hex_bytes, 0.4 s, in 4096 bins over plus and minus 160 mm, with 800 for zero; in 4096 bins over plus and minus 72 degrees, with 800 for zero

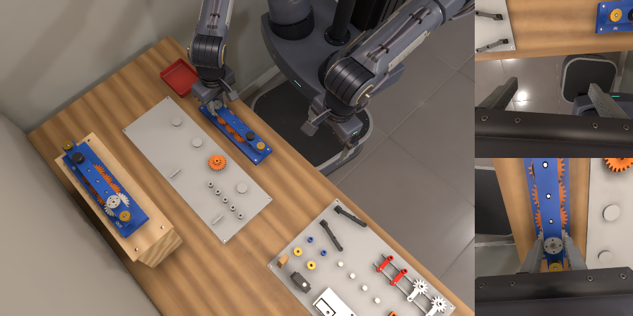R -100 924 578, -1 100 0, -74 -1 -67, 33. L 180 821 416, 0 100 0, -55 0 84, 110. Base. Camera 990, -4 91 41, 100 4 0

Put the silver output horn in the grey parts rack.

80C7F27FD801805800C9B800800800800800800000800800800
